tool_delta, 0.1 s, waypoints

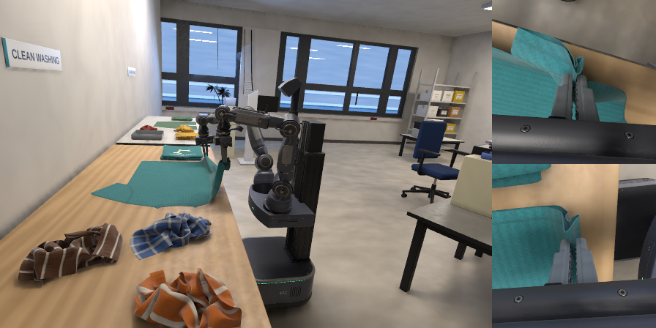R -230 451 1731, 13 99 2, 97 -13 21, 5. L -81 353 1281, 7 100 3, 39 0 -92, 3. Base. Camera 1318, 2 28 96, 100 -7 0

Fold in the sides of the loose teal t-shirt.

R501490496499500500502 L470494488499505509497 B500500500
